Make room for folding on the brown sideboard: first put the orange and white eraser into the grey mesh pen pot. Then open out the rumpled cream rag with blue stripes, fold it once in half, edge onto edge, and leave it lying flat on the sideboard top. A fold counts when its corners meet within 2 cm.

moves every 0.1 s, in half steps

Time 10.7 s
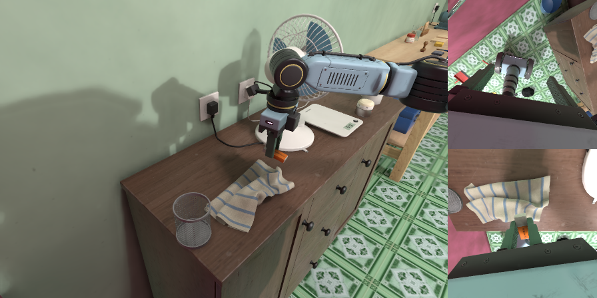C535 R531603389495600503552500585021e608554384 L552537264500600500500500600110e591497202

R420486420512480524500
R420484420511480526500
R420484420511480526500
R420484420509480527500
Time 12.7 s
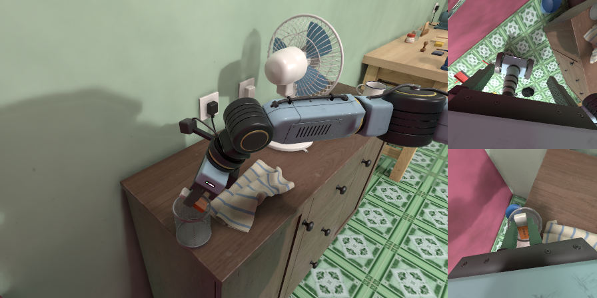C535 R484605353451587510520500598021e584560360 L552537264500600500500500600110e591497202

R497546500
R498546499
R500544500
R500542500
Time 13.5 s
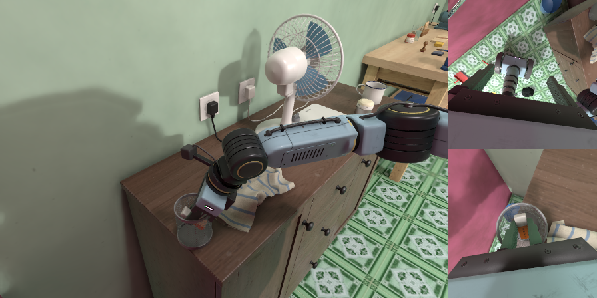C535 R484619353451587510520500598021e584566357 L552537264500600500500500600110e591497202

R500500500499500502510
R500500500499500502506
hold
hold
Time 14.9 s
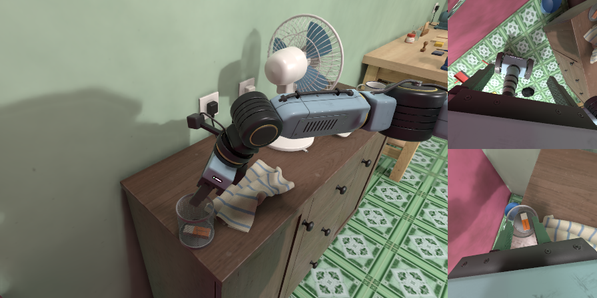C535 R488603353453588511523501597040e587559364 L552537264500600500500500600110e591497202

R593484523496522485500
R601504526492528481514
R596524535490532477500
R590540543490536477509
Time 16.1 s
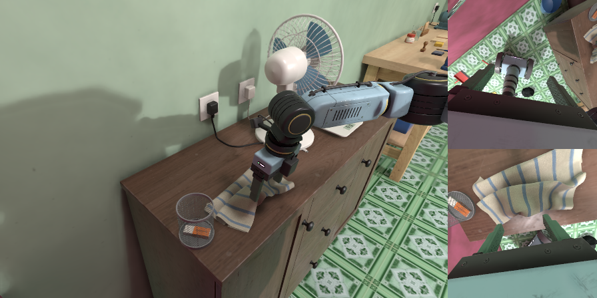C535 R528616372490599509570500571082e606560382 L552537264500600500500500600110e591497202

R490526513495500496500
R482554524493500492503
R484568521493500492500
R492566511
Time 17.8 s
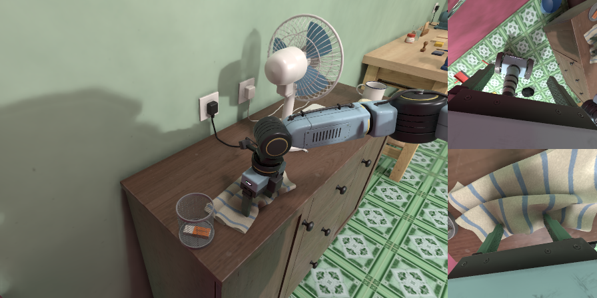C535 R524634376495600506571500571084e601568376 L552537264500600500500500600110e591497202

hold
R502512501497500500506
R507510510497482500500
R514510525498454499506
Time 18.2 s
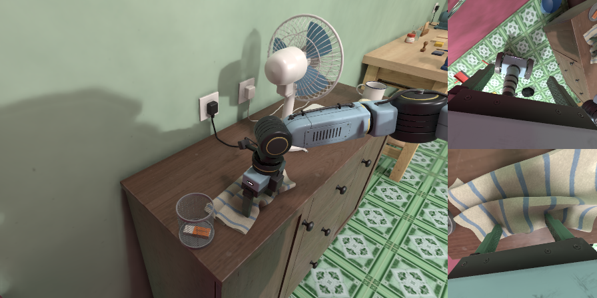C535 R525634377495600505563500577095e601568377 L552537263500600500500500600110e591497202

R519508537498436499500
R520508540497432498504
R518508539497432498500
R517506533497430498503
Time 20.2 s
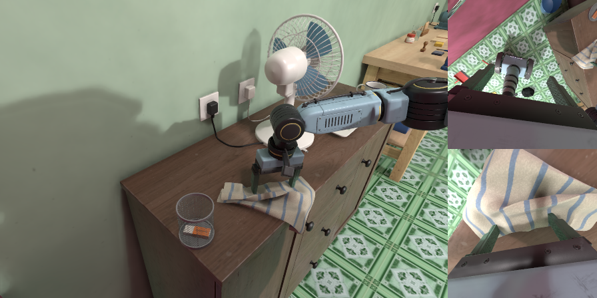C535 R537634391499600506403500477102e611564384 L552537264500600500500500600110e591497202

R513504490504430501500
R515504486504430501500
R524504478503436502500
R535504467505444504500
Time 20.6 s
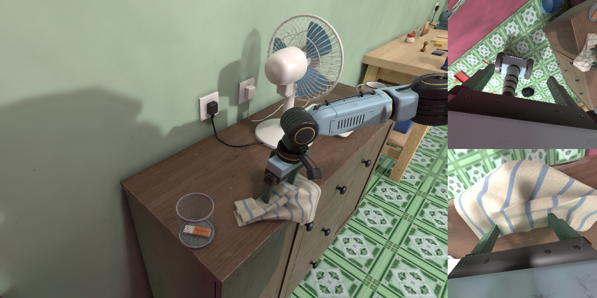C535 R541634387493599508429500430102e617563388 L552537264500600500500500600110e591497202

R543504457505466504500
R545504454503494502500
R537504465502508501500
R518504483
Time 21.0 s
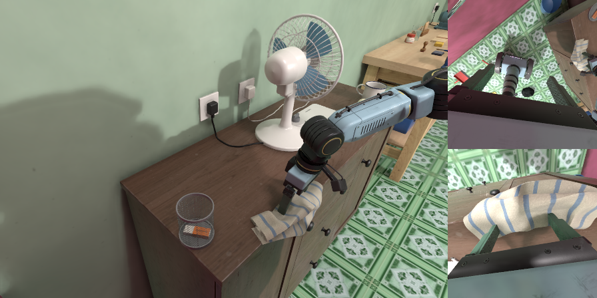C535 R549634379490599510433500426102e624561391 L552537264500600500500500600110e591497202

hold
hold
hold
hold
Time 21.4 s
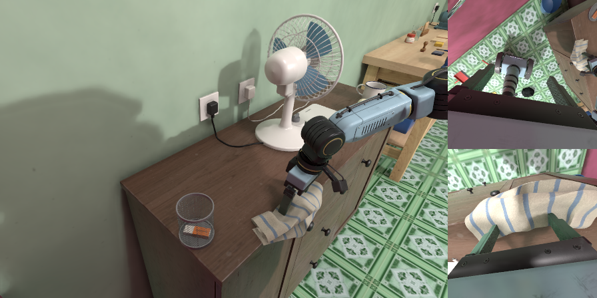C535 R549634379490599510433500426102e625561391 L552537264500600500500500600110e591497202

hold
hold
hold
hold
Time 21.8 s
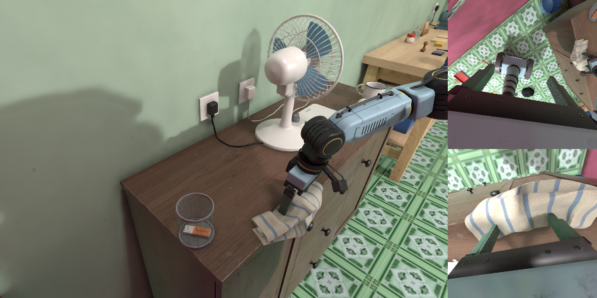C535 R549634379490599510433500426102e625561391 L552537264500600500500500600110e591497202

hold
R518504516496490495500
R536506532493480492500
R546506545493482492500
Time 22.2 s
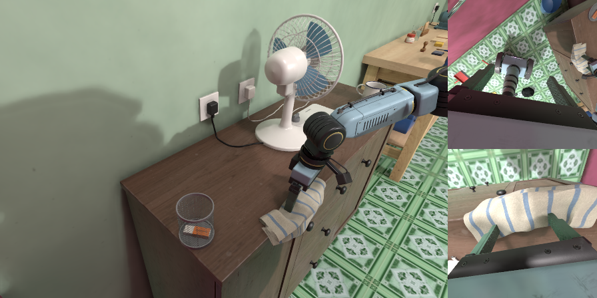C535 R553634384492600506440500420102e628560392 L552537264500600500500500600110e591497202

R548504546496488492500
R543504543498494493500
R538504536
R525504524
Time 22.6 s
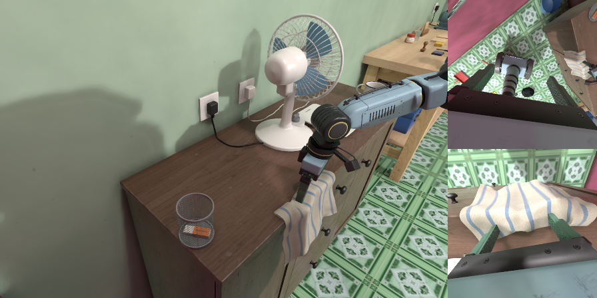C535 R562634392495600504443500418102e635557395 L552537264500600500500500600110e591497202

hold
hold
hold
hold
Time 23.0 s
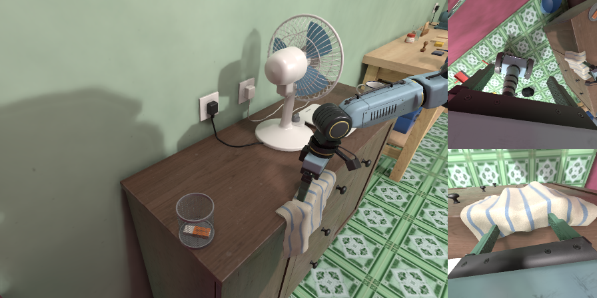C535 R562634392495600504443500418102e636557395 L552537264500600500500500600110e591497202

hold
hold
hold
hold
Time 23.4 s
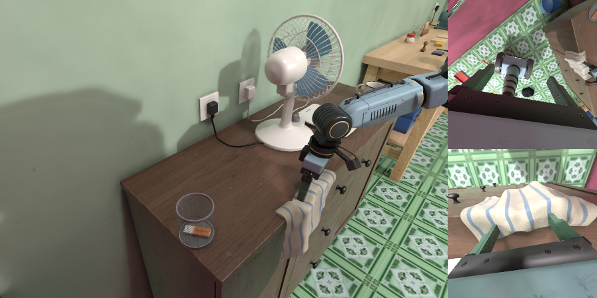C535 R562634392495600503443500418102e636557395 L552537264500600500500500600110e591497202

hold
hold
hold
hold
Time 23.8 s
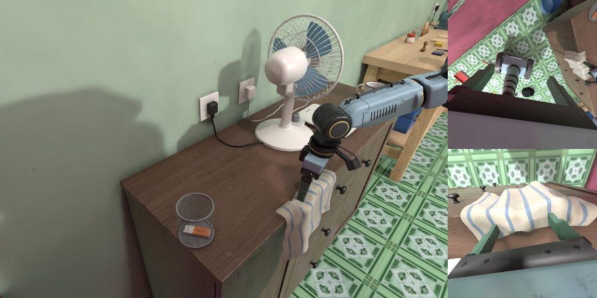C535 R562634392495600503443500418102e636557395 L552537264500600500500500600110e591497202

hold
hold
hold
hold
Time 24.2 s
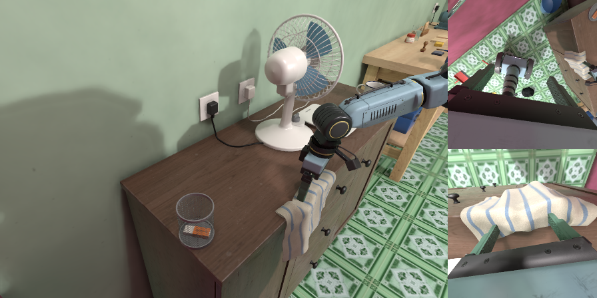C535 R562634392495600503443500418102e636557395 L552537264500600500500500600110e591497202

hold
hold
hold
hold
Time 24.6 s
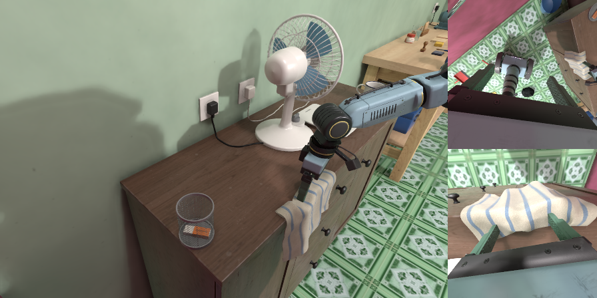C535 R562634392495600503443500418102e636557395 L552537264500600500500500600110e591497202

hold
hold
hold
hold
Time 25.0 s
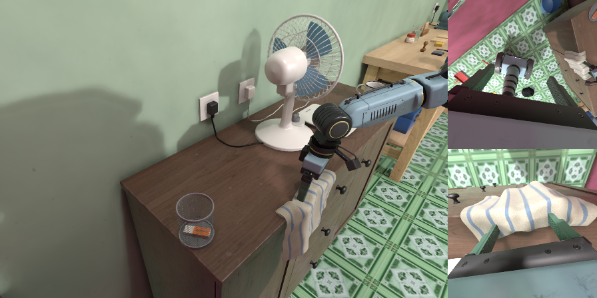C535 R562634392495600503443500418102e636557395 L552537264500600500500500600110e591497202

hold
hold
hold
hold
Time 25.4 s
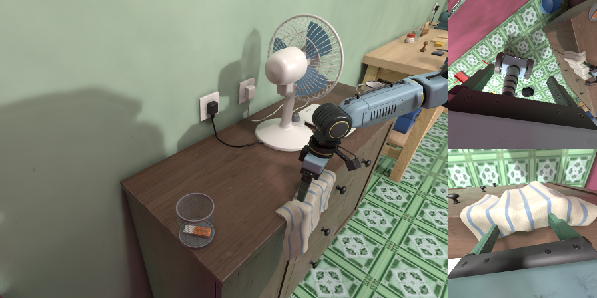C535 R562634392495600503443500418102e636557395 L552537264500600500500500600110e591497202

R477504490502504501505
R450504480503508502508
R428504479505512506500e445516483
R419504484507514508500e438514479
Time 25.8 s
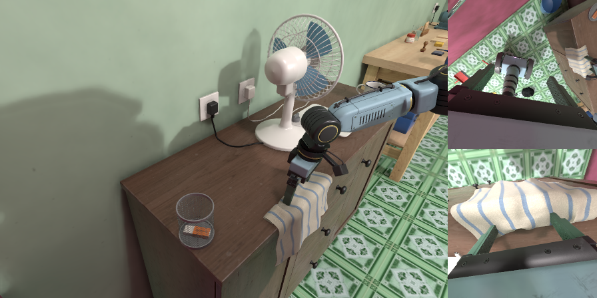C535 R551634389492600506438500422110e628560393 L552537264500600500500500600110e591497202

R417504497508514509500
R418504513510514510500
R425504533512512514500
R430502550514508515500
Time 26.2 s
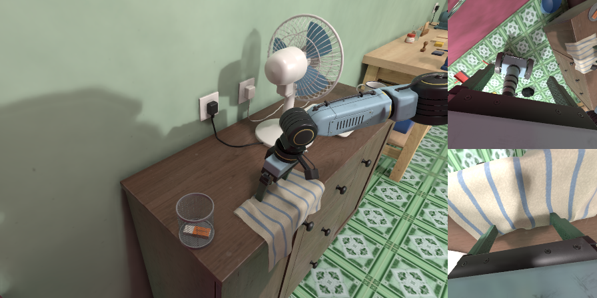C535 R536634391487598513431500427110e616563387 L552537264500600500500500600110e591497202

R433502559516506515500
R434504561516506515500
R436502562520504520500
R436502565526502525500
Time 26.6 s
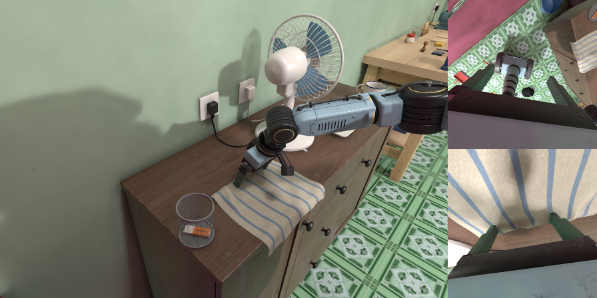C535 R522633404476594525428500430110e608565382 L552537264500600500500500600110e591497202

R435502566531500529500
R435502563530500530500
R441502558528500526500
R451498548523500522500
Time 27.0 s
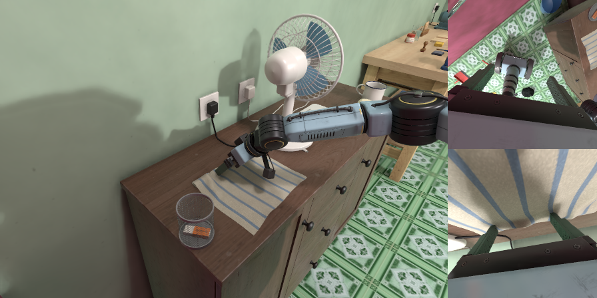C535 R508632418457578545428500431110e602569377 L552537264500600500500500600110e591497202

R473476529515500514500
R496452512505500504490
R526440502494500495486
R556450499484500485470
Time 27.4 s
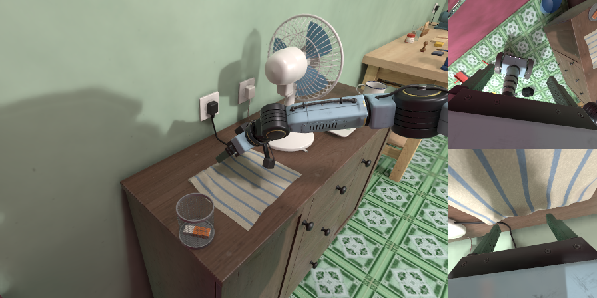C535 R508624421455577546428500431096e604566379 L552537264500600500500500600110e591497202

R576472499478498479500e553462543
R585494497475498476477
R588504496476498475500
R587504498476498475483
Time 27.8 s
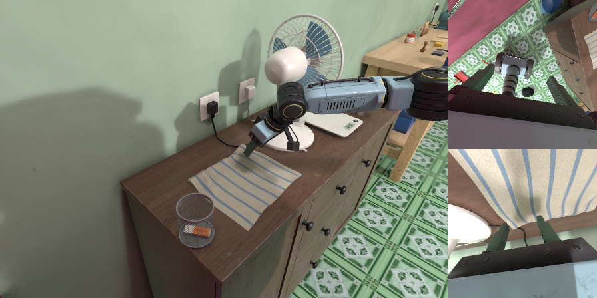C535 R525621420469589532429500430059e615560387 L552537264500600500500500600110e591497202

R578504499477500478500
R564504498482500481500
R537504498488500489500
R513502500
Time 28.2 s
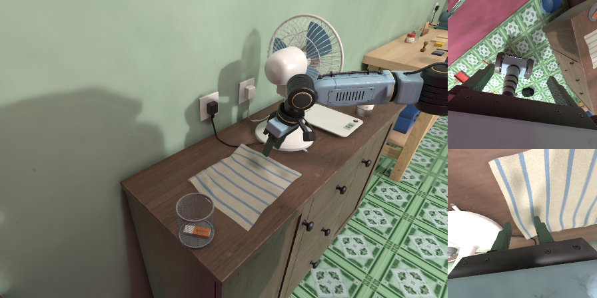C535 R538622420480596520429500429046e621558390 L552537264500600500500500600110e591497202

hold
hold
R495502464496498495517
R490504427490496490538
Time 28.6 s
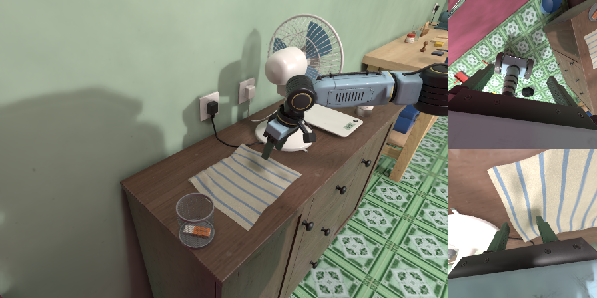C535 R538622417482597518429500429056e620559390 L552537264500600500500500600110e591497202

R486506406487496488500
R485508401488498486534
R485516401488498486500
R486526409487498488500e458508479
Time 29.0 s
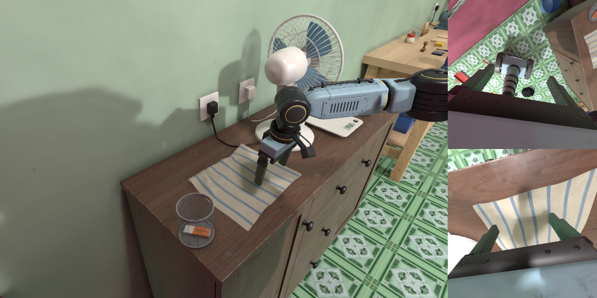C535 R535625393492599508431501427104e614561387 L552537264500600500500500600110e591497202

R492542444492498491500
R497550480
R502544497498500499500
R500526500
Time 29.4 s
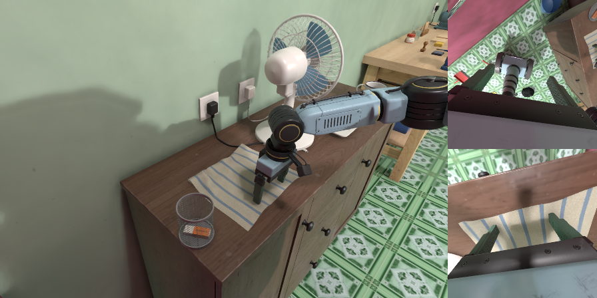C535 R534633388496600505432501427104e610564384 L552537264500600500500500600110e591497202

R498512499
R500506500
hold
hold
R490506497500528500500
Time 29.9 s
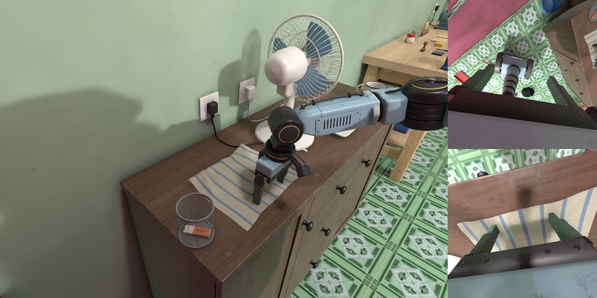C535 R534634388495600505432500427104e609564383 L552537264500600500500500600110e591497202

R480506493498556499500
R477506490498568499500
R479506492498570499500
R480506493498570499500
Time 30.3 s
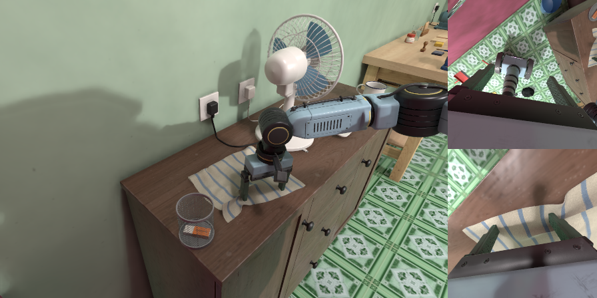C535 R529634386499600505404500471104e604565379 L552537264500600500500500600110e591497202

R482504491496570499500
R483504492497572500500
R486504495497572500500e478500483
R488504496497570500500e484496485
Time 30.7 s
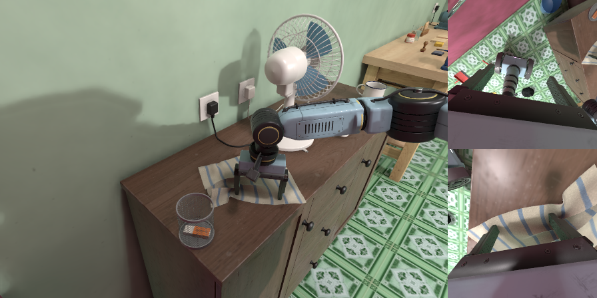C535 R526634385501600502403500523104e599566375 L552537264500600500500500600110e591497202

R490504497497570500500
R492504497497570500500
R497504498496570502500
R500504497498570503500
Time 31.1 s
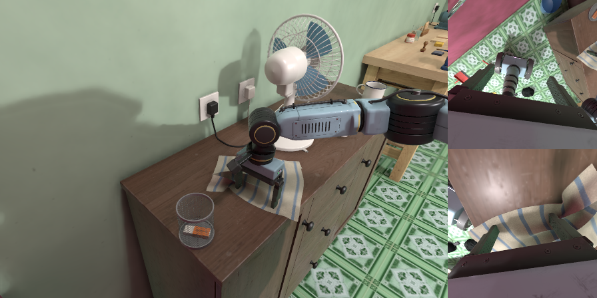C535 R524634384500600500422500563104e597566373 L552537264500600500500500600110e591497202

R501504498498570503500
R501504498498570503500
R504504498498572503500
R508504499499572502500
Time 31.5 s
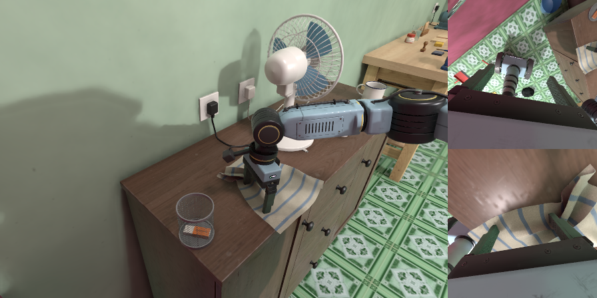C535 R525634383497600499470500596104e599567375 L552537264500600500500500600110e591497202

R510504500499570502500e515498514
R511504498498570503500e520494517
R514504498499570504500
R518504496500570503500
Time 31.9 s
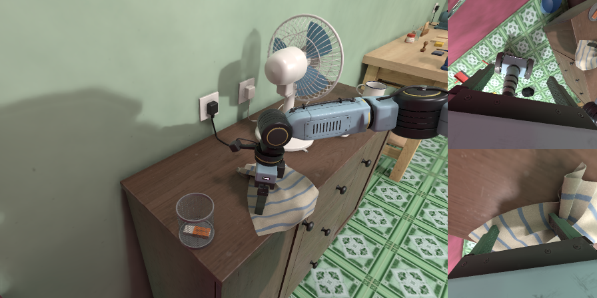C535 R527634383494600501522500598104e603566379 L552537264500600500500500600110e591497202

R521504496499570502500
R522504494500570503500
R527504491500568503500
R538504479502560504500
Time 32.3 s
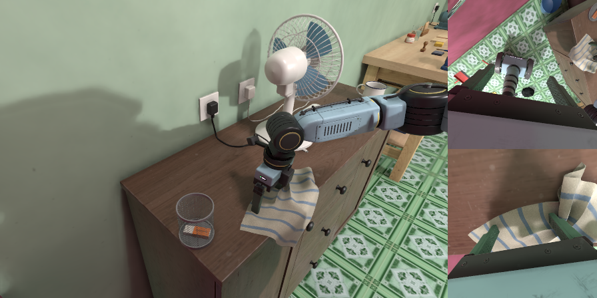C535 R531634381494600505562500579104e608566382 L552537264500600500500500600110e591497202

R549504469502548504500
R553504460502522504500
R550504460502498504500
R532504474
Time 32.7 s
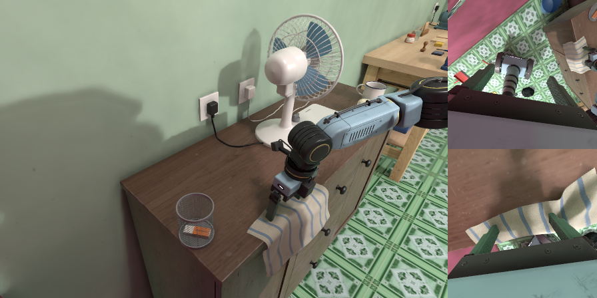C535 R542634373491599509574500567104e617565387 L552537264500600500500500600110e591497202

hold
R501504498
hold
hold
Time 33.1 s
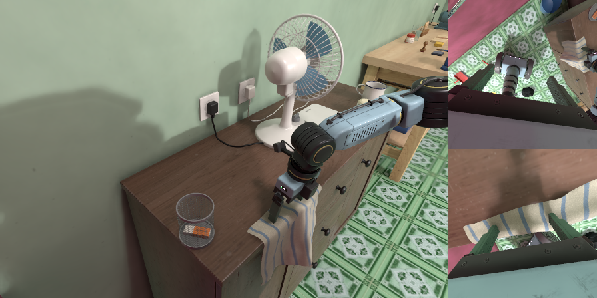C535 R543634373491599509574500567104e618565388 L552537264500600500500500600110e591497202

hold
hold
hold
hold
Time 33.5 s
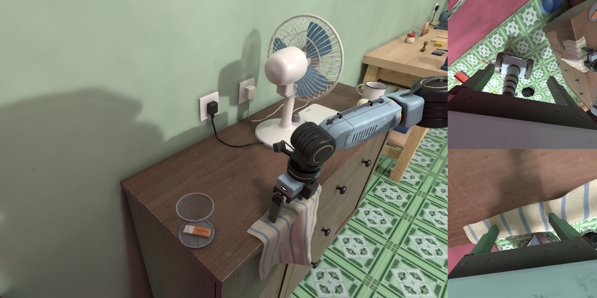C535 R543634373492599509574500567104e618565388 L552537264500600500500500600110e591497202

hold
hold
hold
hold
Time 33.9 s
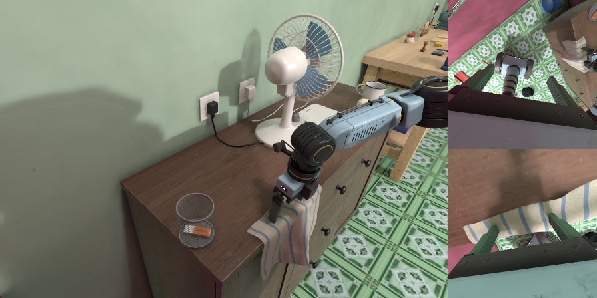C535 R543634373492599509574500567104e618565388 L552537264500600500500500600110e591497202

hold
hold
hold
hold
hold
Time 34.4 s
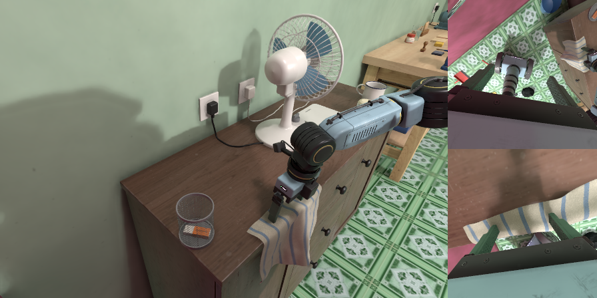C535 R543634373492599509574500567104e618565388 L552537264500600500500500600110e591497202

hold
hold
R476504522502498504500
R449504544505498506500e472500487
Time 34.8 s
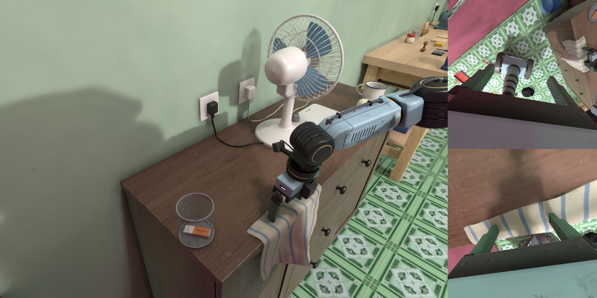C535 R541634374491599510574500567104e617565387 L552537264500600500500500600110e591497202

R432504557507498508500
R429502561510498510500
R429502564512498511500
R428502566514498515500
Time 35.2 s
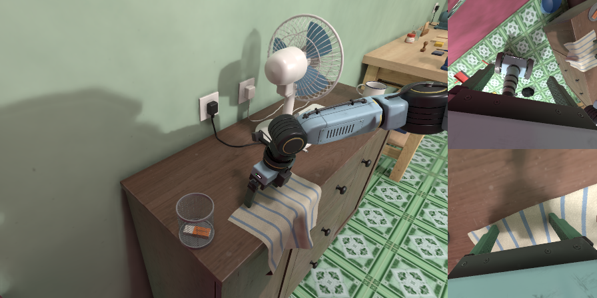C535 R527634387485598516573500568104e608566382 L552537264500600500500500600110e591497202

R427502567520498520500
R427502570526500525500
R426502572528500529500
R429502571528498529500
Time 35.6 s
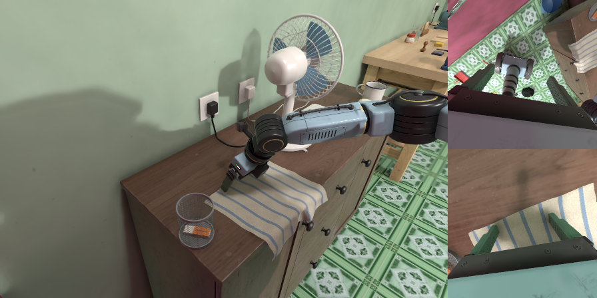C535 R511633401470590532573500568104e600569376 L552537264500600500500500600110e591497202

R435502563528498526500
R445496553523500522500
R467470533514500515500
R496442515504500505490
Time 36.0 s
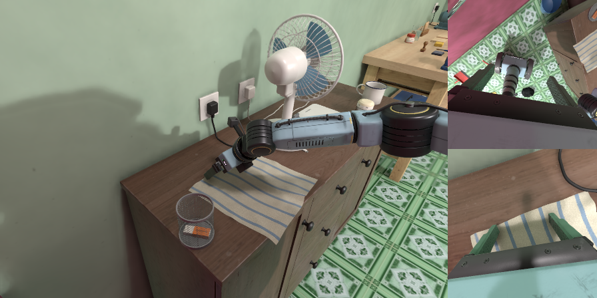C535 R501632411458579545573500568104e594570369 L552537264500600500500500600110e591497202

R540438510494498495486e543460555
R574456508485498486478
R597480511482498481500
R604496511478498479481
